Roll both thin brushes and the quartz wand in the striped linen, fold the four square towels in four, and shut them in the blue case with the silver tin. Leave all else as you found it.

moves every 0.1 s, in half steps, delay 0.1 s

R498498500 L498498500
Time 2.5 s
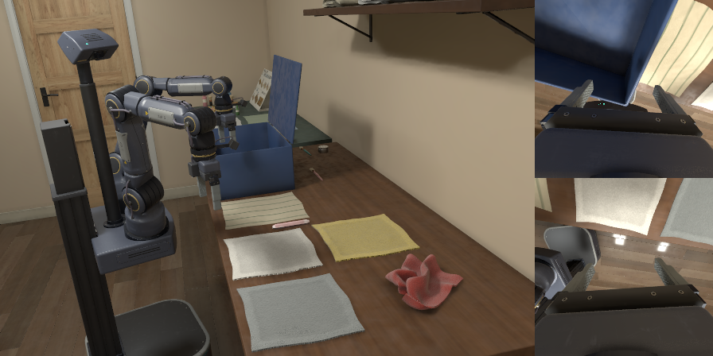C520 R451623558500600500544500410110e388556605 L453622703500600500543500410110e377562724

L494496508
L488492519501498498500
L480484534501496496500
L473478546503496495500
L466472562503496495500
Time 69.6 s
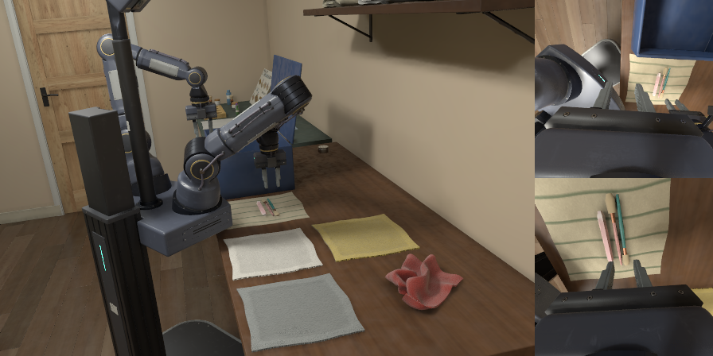C520 R493652654500600499599500515034e514557589 L434609681500600500599500515040e361521685

B483525439
B481528432
B480530426
B479532421
B479531423
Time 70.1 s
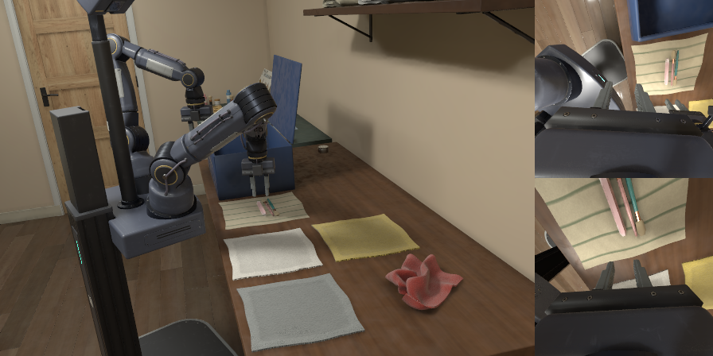C520 R482652634500600500600500491034e488557567 L430609674500600500600500490040e361521695

B479530424
B481529429
B482526436
B485522445
B488518455
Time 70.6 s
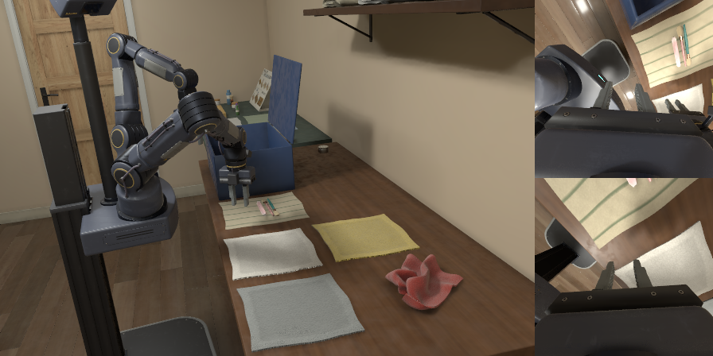C520 R465652616500600500594500466034e453557549 L425609668500600500594500465040e365521706

B491513467
B494508480
hold
hold
hold
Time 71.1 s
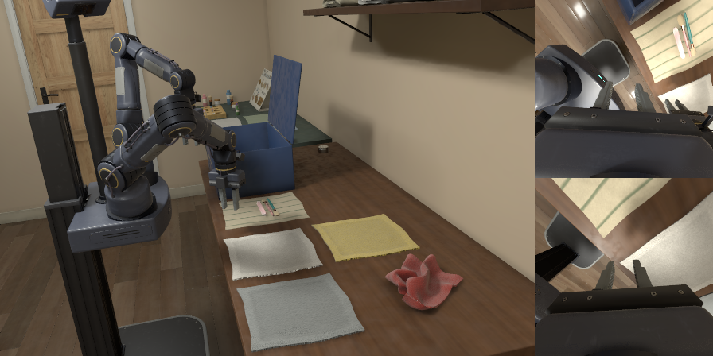C520 R459652611500600500591500458034e438557544 L424609666500600500590500457040e367521710

hold
hold
R498498500
R507498504501502498500
R524500513504504491500
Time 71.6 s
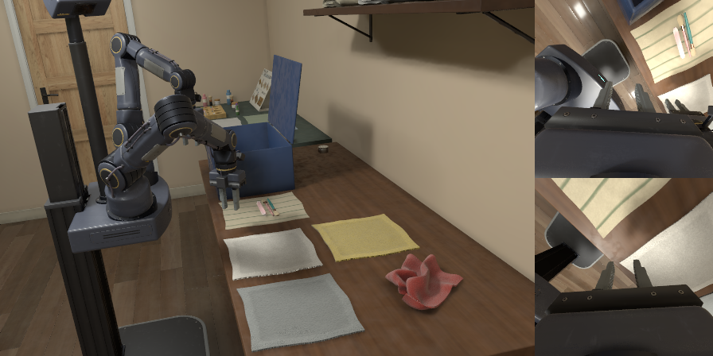C520 R459652611500600500591500458034e438557544 L424609666500600500591500457040e366521710

R547500521508506483500
R568498532513510476500
R587494540517512471500e510498516
R604486550522512465500e511496520
R620476558529510460500e514498523
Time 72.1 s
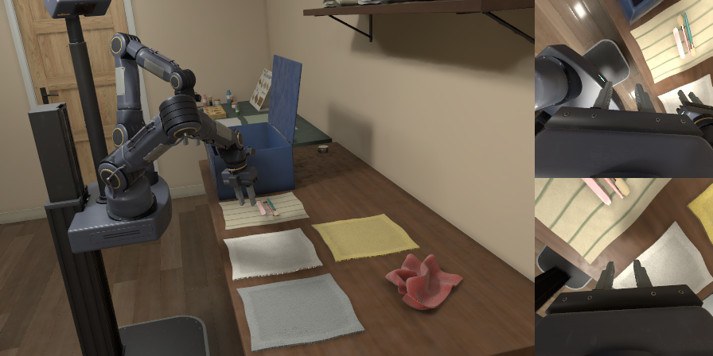C520 R476651618519598509586488450034e440558547 L424609666500600500591500458040e366521710

R629466568532508457500e519502524
R630454574536504456500e520502530
R627444585540498455500e521502534
R611434589541490457500e520500536
R593430592540480461500e520500538
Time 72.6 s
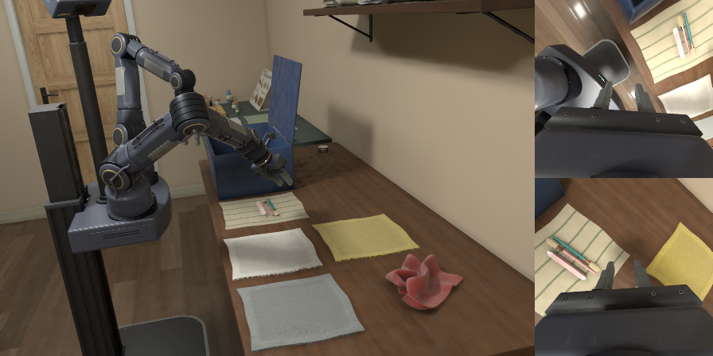C520 R510641637553576536577474441034e445558554 L424609666500600500591500458040e366521710

R572430595535472466500e521500542
R547440595530464474500e522502544
R524452595524456480500
R498472581512450489500e518506545
R478492568501448498500e515502550
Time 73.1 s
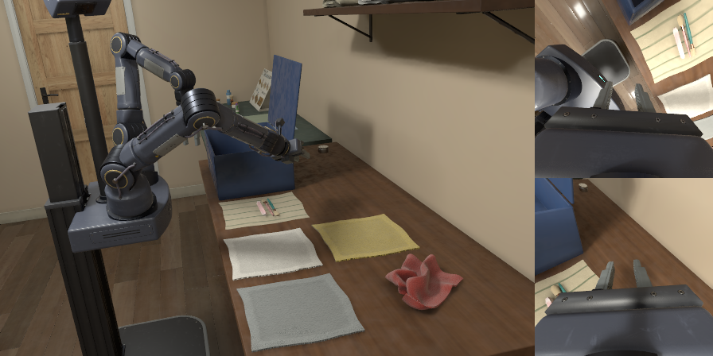C520 R524626661552549570586469459034e451558566 L424609666500600500591500458040e366520710

R464516546487450505500e512502548
R460532522476454510500e512502548
R462544497467458515500e508500549
R467550477459466517500e507500550
R473552459453474516500e506500548
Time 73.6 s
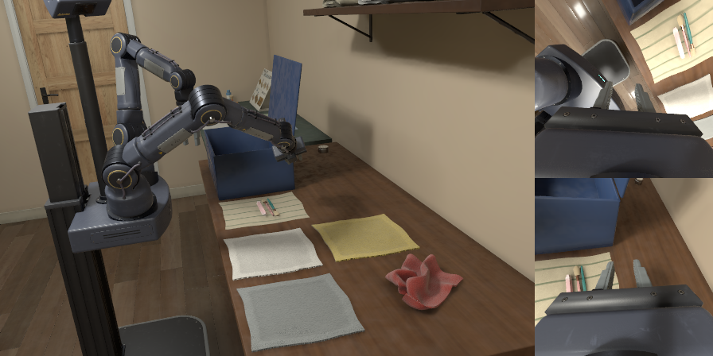C520 R516634668515566574597474503034e454558578 L424609666500600500591500458040e366521710

R481544443448482515500e503498545
R489538433446490514500e502500541
R499526432449496509500e499500537
R504514435456500505500e500500533
R504506441462502504500e499498529
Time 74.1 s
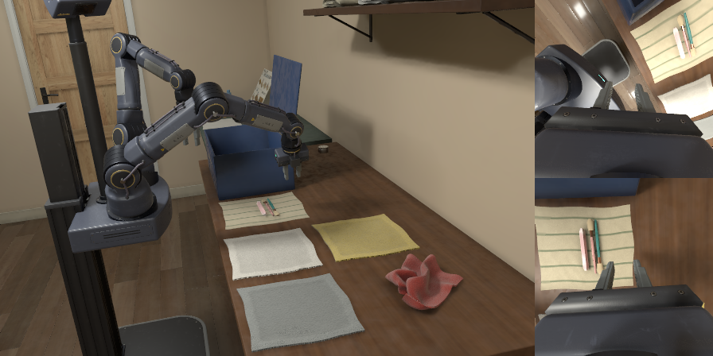C520 R513644653498592538597493522034e454558589 L424609666500600500591500458040e366521710

R504502451468502504500e500502523
R504498466476502502500e502504518
R501498479486502502500
R499496490
hold
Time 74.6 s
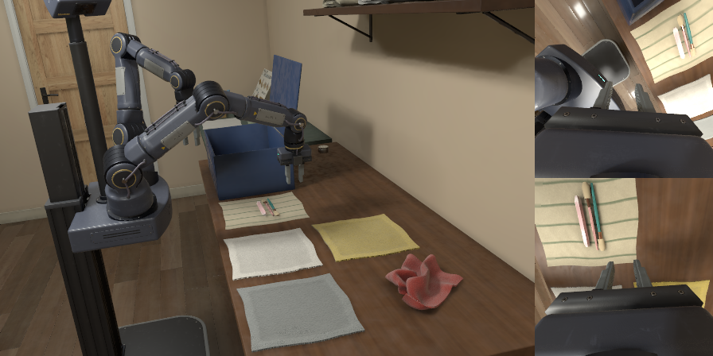C520 R514644643496598517598500520034e454558594 L424609666500600500591500458040e366521710

R498498500500500498500
hold
R498498500500500500500
R498500500 L509502502500496500500
R498504500 L522506505500492500503
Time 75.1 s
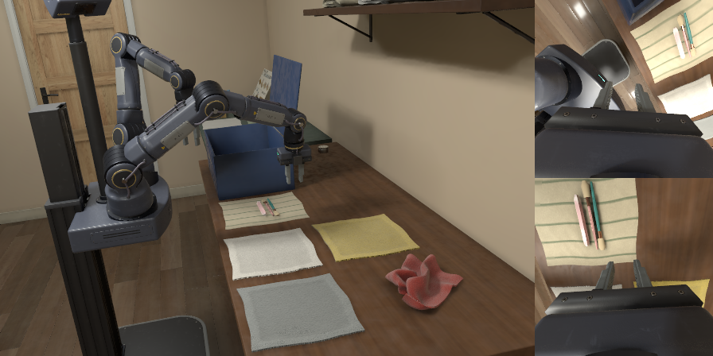C520 R514644643496598517598500520034e454557594 L424609666500600500591500458040e366521710

R500506502 L539512509500486500500
R500508502 L552514511500480500500
R500512502 L572520515500474500494
R500514502 L583524518500470498493
R500516502 L592526520500468498500
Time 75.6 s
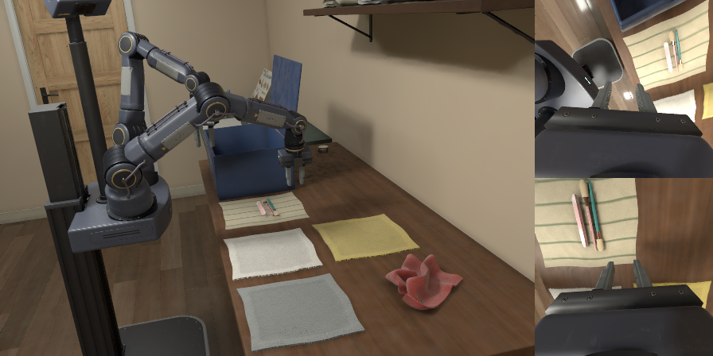C520 R515647643496598517598500520034e455559595 L438613668499600500596501474043e375520705

R500514502 L594526520500466500504
R500514502 L592526520502466500500
R500514502 L592526520501466498500
R500514502 L589526519500468498497
R501514504 L592530520500470498500
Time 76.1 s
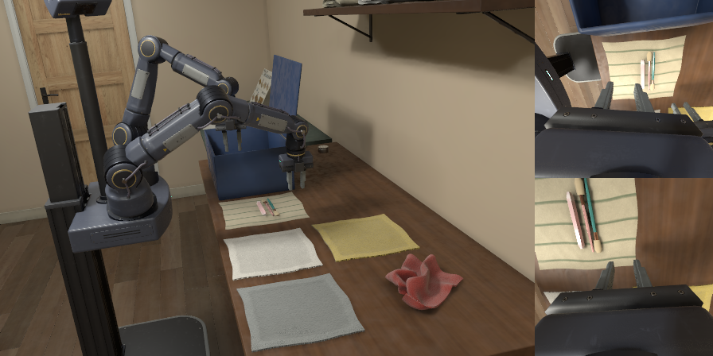C520 R515651644496598517598500520034e456561595 L463620674499600500600501504037e395525696

R503516503 L587540519500476498500
R501516504 L579552517500484498507
R499514502 L570562517500490498500
R499514502 L565568519
R500514502 L563572519
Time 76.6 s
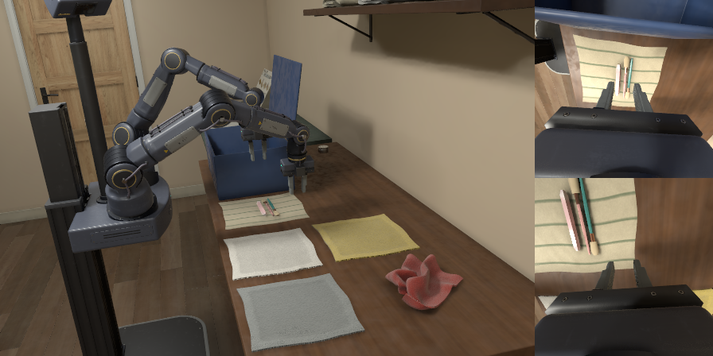C520 R516655645496598517598500520034e458564597 L485634678499600500598501521034e415536691

R503516503 L564574517
R503516503 L562572515
R500514502 L562572515
R499512502 L555564515
R499510502 L544552511
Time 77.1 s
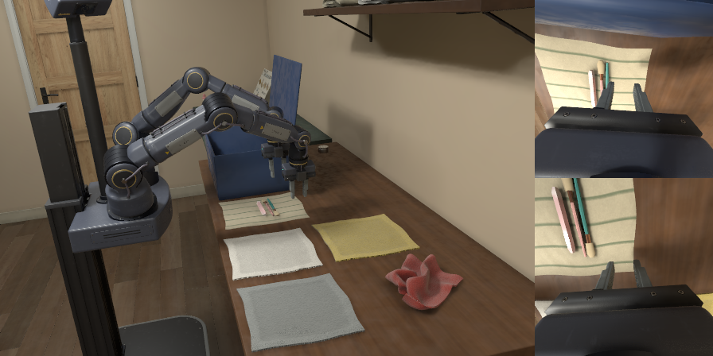C520 R517660645496598517598500520034e459567598 L502653683499600500598501521034e432554690

R499508502 L534540510
R498504500 L524528506
R498502500 L513516503
L504504501
hold
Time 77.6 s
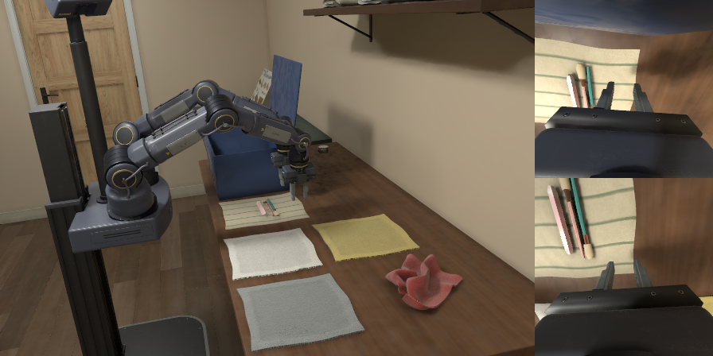C520 R517662646496598517598500520034e460569598 L509662684500600500598500521034e439567690

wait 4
L498498499
hold
L498498499
hold
hold
R498504500 L498504500
R498512500 L498512500
R499520502 L499520502
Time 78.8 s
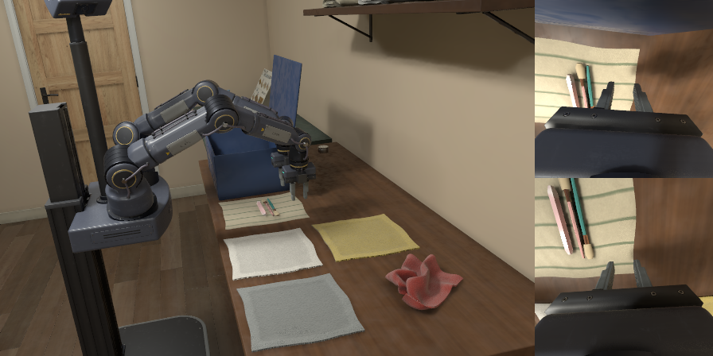C520 R517662646496598517598500520034e460569598 L509662684500600500598500521034e439567690

R497526503 L499526502502500500500
R497534503 L499536502
R497538503498500499500 L500540502
R499536502 L500536502
R497530505 L500530502
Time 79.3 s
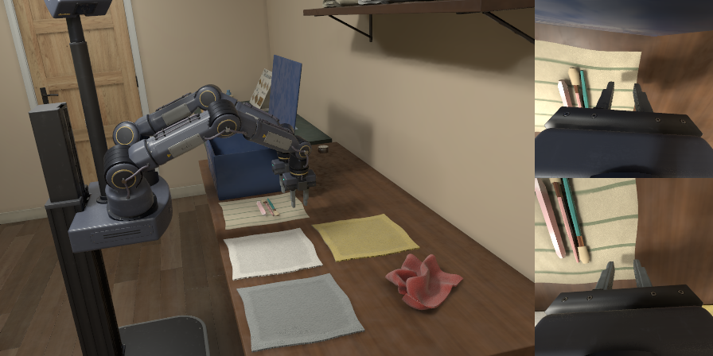C520 R517670646496599517598500520034e461573600 L510670685500600500598500521034e441572689

R497520503 L498522500
R497516503 L498516500
R498506500 L498506500500500500500
hold
hold
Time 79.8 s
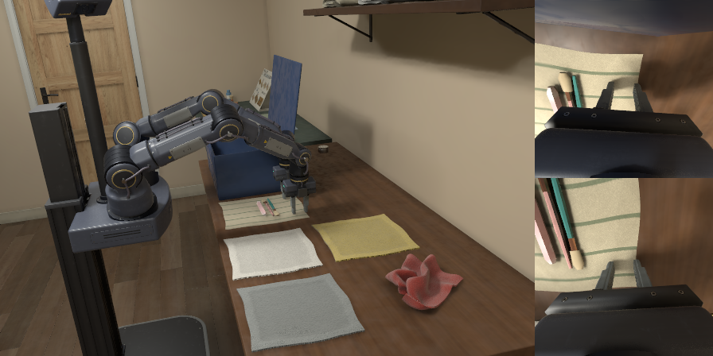C520 R517676647497599516598500520034e462577601 L510676685500600500598500520034e443576689

hold
R498500500 L498500500
R498502500
R496504501 L498502500
R496504501 L498502500
R496504501
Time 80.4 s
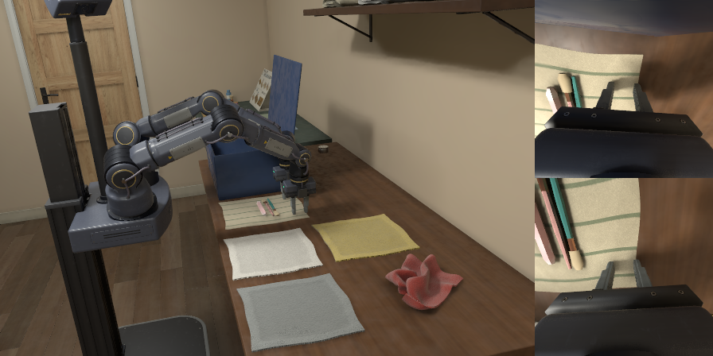C520 R517676647497599516598500520034e462577601 L510676685500600500598500520034e443576689

L498502500
R496506501500500500496 L498504500500500500496
hold
R496504501
hold
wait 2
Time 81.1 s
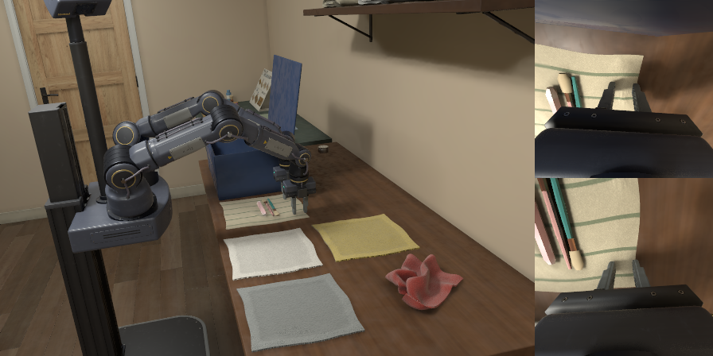C520 R517676647497599516598500520030e462577601 L510676685500600500598500520030e443576689

R498504500500500500496 L496502499500500500496
hold
hold
R496504499 L496504501
R496504499500500500496 L496504501500500502496
hold
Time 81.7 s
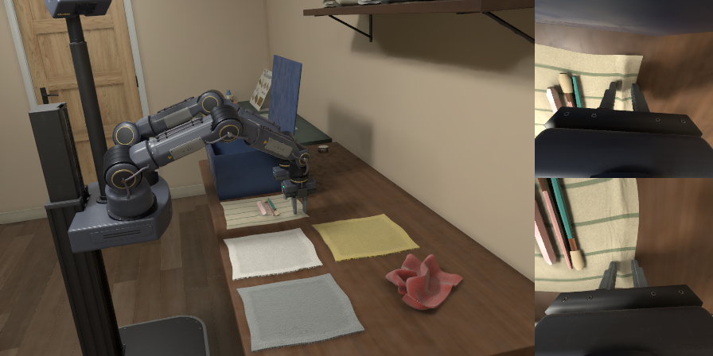C520 R517676647497599516598499520026e462577601 L510676685500600500598500520026e443576689

hold
hold
R498504500500500500496 L496502501500500500496
hold
hold
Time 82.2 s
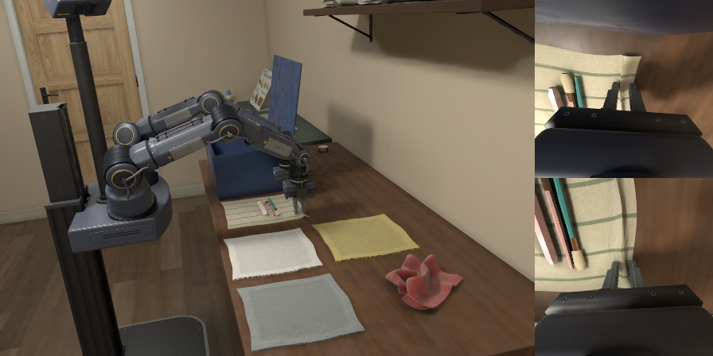C520 R517676647497599516598499520018e462577601 L510676685500600500598500520019e443576689

L496504499
R496504499500500500496 L496504499500500500496
hold
hold
hold
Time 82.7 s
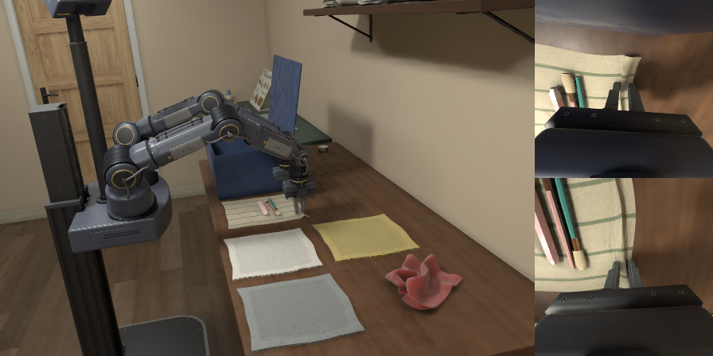C520 R517676647497599516598499520014e462577601 L510676685500600500598499520015e443576689

R498504499500500502497 L496502501500500502496
hold
L498504500
hold
hold
hold
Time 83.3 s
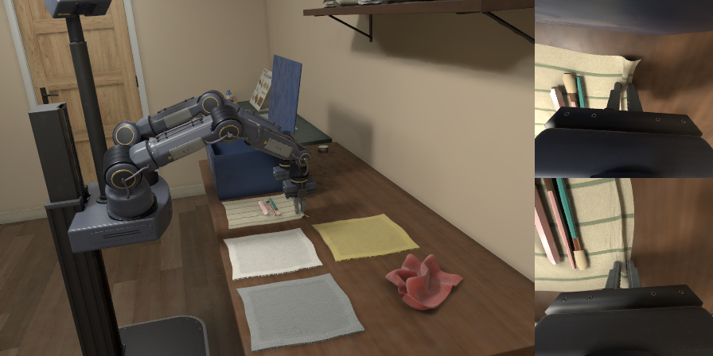C520 R517676647497599516598500520011e463577601 L510676685500600501598500520011e443577689

R496506501
hold
R496504499
hold
L496502501
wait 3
L496504501
hold
hold
R498506500
hold
hold
R496504499
hold
hold
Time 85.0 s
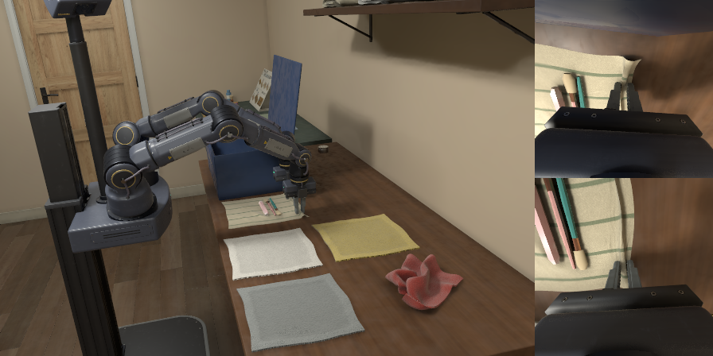C520 R517676647497599516598500520011e463577601 L510676685500600500598500520011e443576689

hold
L496502501
hold
hold
L496504501
hold
hold
hold
R498506500
hold
hold
R496504499
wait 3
L496502501
hold
L496504501
hold
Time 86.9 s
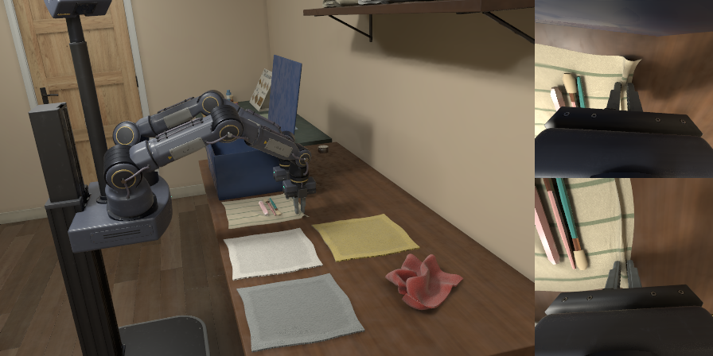C520 R517676647497599516598500520011e463577601 L510676685500600500598500520011e443576689

hold
hold
R496506501
hold
hold
R498504499
hold
hold
R496506499500500500497 L496502501500500500497
L496502501500500500506
R496504499 L498504500
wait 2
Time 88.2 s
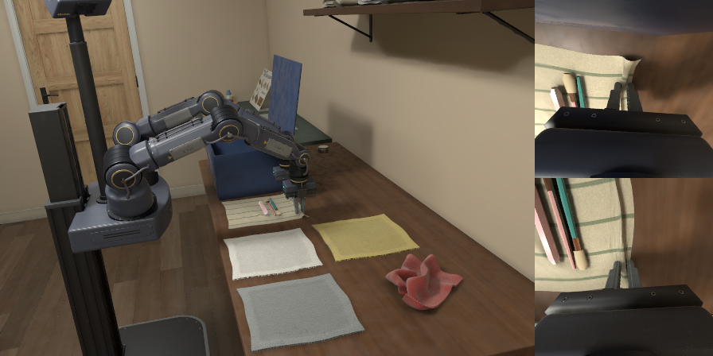C520 R517676647497599517598500520008e462577601 L510676685500600500598500520008e443576689

hold
R498504500500498500497 L496504501500500500505
hold
R496506499500500500500
hold
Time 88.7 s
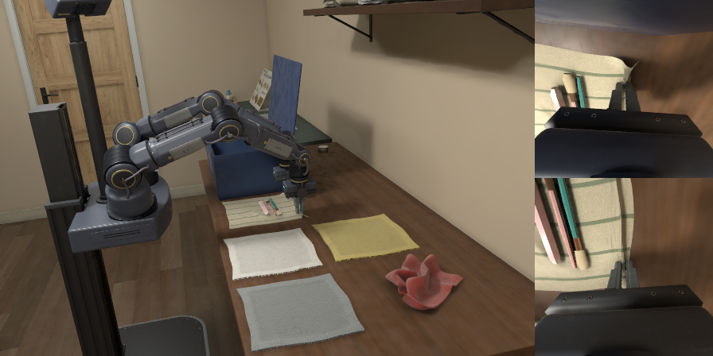C520 R517676647497599517598499521007e463577601 L510676685500600500598500520006e443576689

R498504499 L496502501500500502490
hold
L496504501
hold
hold
R496506499
hold
R498504499
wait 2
R496502499 L496500501
R496500499 L496498501
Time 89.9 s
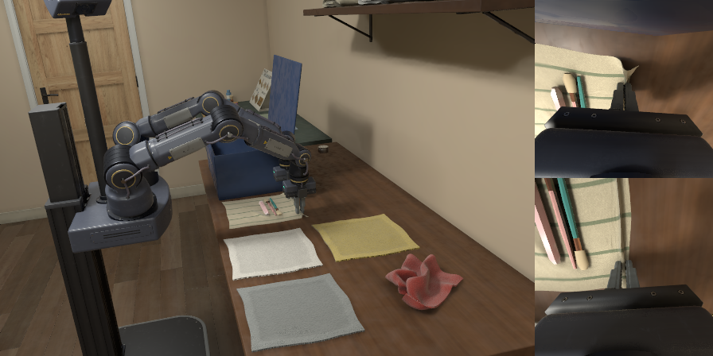C520 R517676648497599517598499520007e463577601 L510676685500600500598500520002e443577689

R498498499
hold
L496498501
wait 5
R498500499
hold
hold
R496494499 L496494501
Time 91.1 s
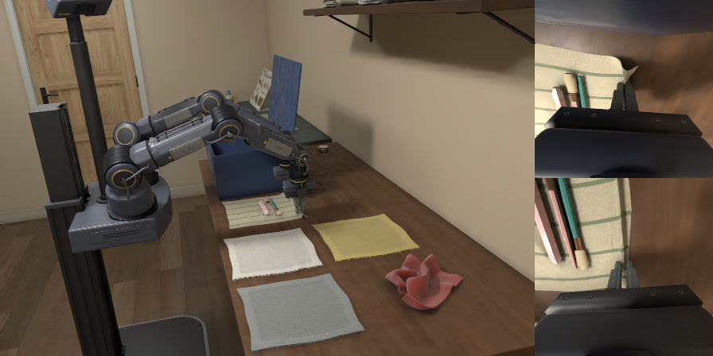C520 R517676647497599517598500520007e462577601 L510676685499600500598500520002e443576689

R496486499 L494486500500500498500
R494478500 L489478499501500496500
R489472499501500498500 L487474497500500494500
R481468497502500491500 L481468497502500491500
R476464496503500487500 L476464496503500489500
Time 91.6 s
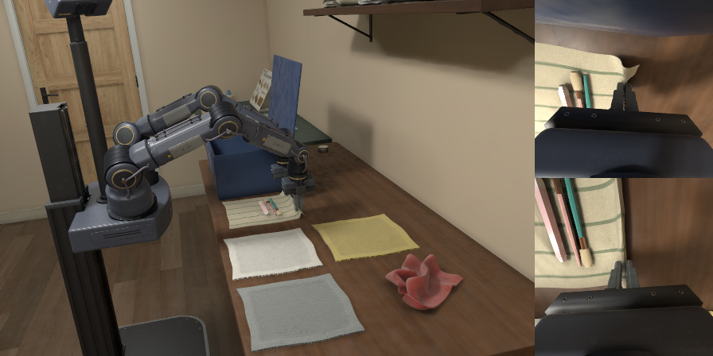C520 R516672647497599517598499520007e461573600 L508673685502600500598498520002e441571689

R472464495504500484500 L472464495504500484500
R471470493502500485500 L470470495504500484500
R469474491502500485500 L467474494502500485500
R467478492502500485500 L467478494503500487500
R465480492504500484500 L466480494504500484500
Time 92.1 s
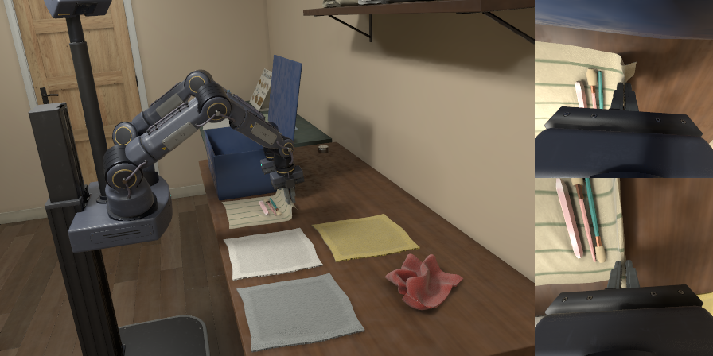C520 R509664646510598520597486520007e455558595 L502665683515599503597485520002e433555687

R463482493504500484500 L463482493504500484500
R463484493502500485500 L463486493504500484500
R461488491502500485500 L461488491504500484500
R461494491503500487500 L461494491502500485500
R461500491502500485500 L461498491502500485500
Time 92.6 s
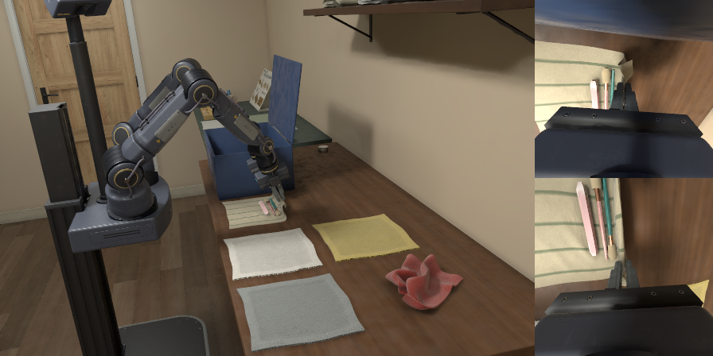C520 R500660644524594523594471519007e446547595 L492661681529596506594471520002e424545682

R461506493502500485500 L461506493505500486500
R461512493502500485500 L461512493505500486500
R463518491503500487500 L463520493505500486500
R465524492503500489500 L467524494503500487500
R469530493501500489500 L471530493503500489500
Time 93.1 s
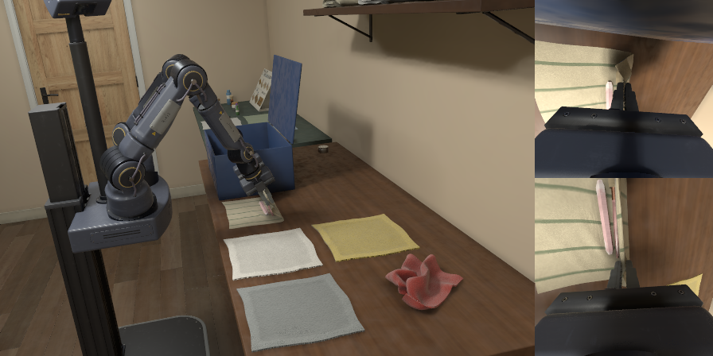C520 R490663642536590525589459518007e439541605 L483663679541591509589458518002e419542670

R474532494501500489500 L472532495501500489500
R480528495502500491500 L479530497502500491500
R485526498500500494500 L485526498
R489520499 L489520499501500498500
R493514498500500498500 L491514498
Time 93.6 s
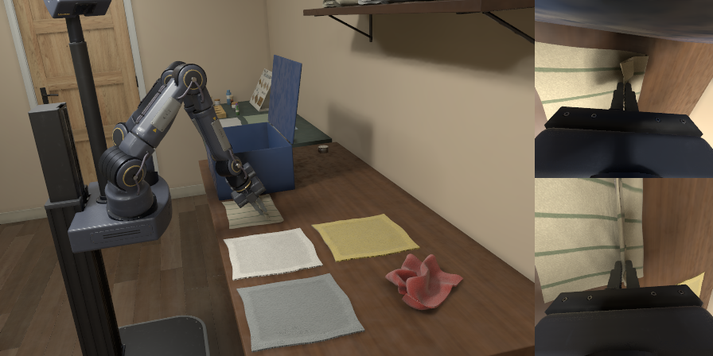C520 R484670641543586527586451518007e436545621 L477671678548587510585451517002e420548659

R496506499501500498500 L494508500500500498500
hold
hold
R498500499
hold
R498502499 L500500500
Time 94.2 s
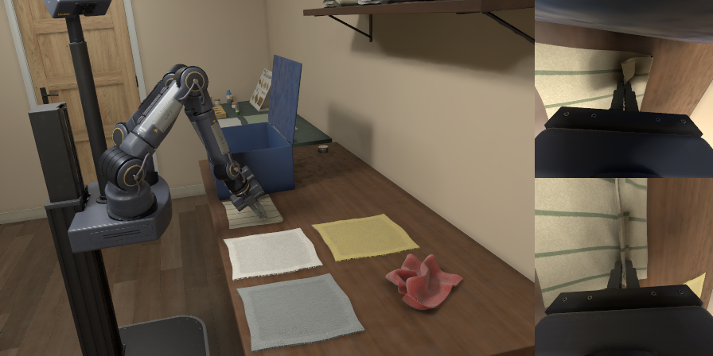C520 R484672640545585527585450518007e437547624 L476673678549587510585450517002e421549658

R498504500 L500504500
R498506500 L498506499
R498504500 L498506499
R498502500
hold
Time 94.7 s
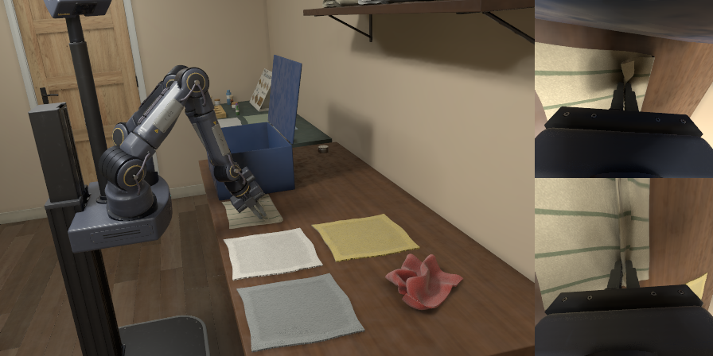C520 R483674640544585527585450518007e437548625 L476674678549587510585450518002e422551657

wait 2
R496496499500500500503 L496498501500500500515
R496494499500500500513 L496496501500500500514
R494494500 L494494500
R496494499 L494496500
R496496499
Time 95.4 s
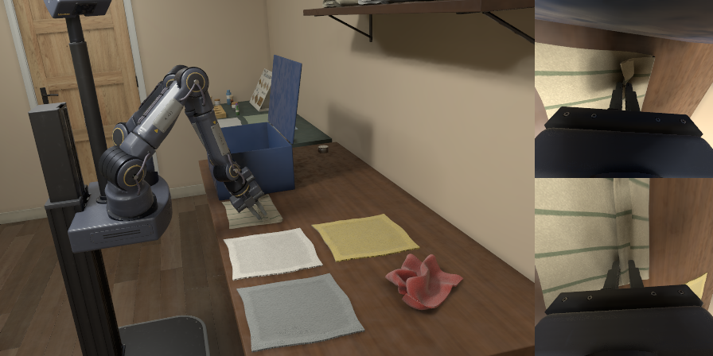C520 R483673640544585527585450518020e437547625 L476674678549587510585450518012e421550658

L498498500
hold
hold
hold
R496492499 L493492498
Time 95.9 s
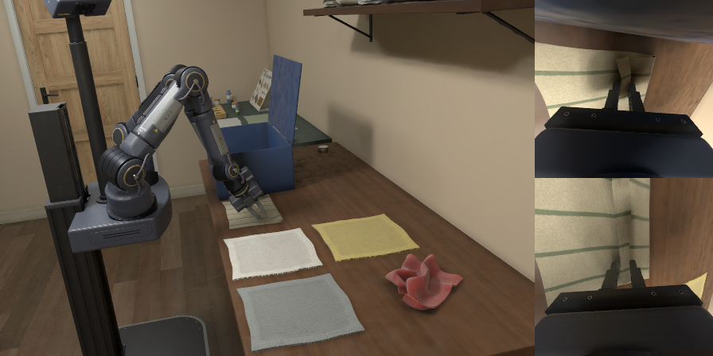C520 R483673640544585527585450518020e436547625 L475674678549587510585450518016e421550657

R489482499500500498504 L489482497500500500505
R483472498 L484472496
R479466497500500500500 L479466497500498500504
R474464494499500504500 L472464495499500504500
R467468494497500511505 L467466494499500511500
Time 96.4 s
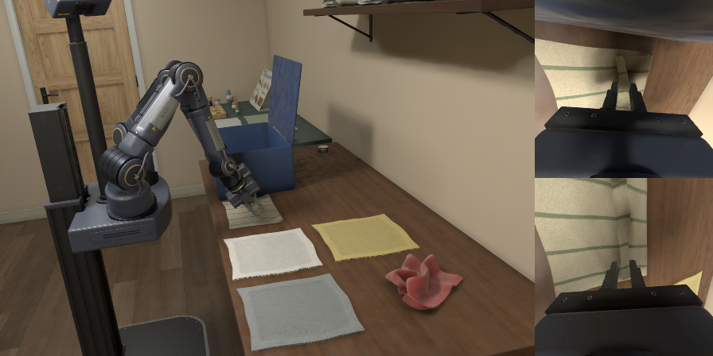C520 R480668640545585527585450518020e432543623 L472669677549587510585450518021e417545657

R468480496496500516505 L467478494496500516500
R469492493495500520505 L469492493495500520500
R471500493493500522497 L474500494495500522500
R472500495493502520500 L474500494497500521500
R472500495495502520500 L472498495495500522500
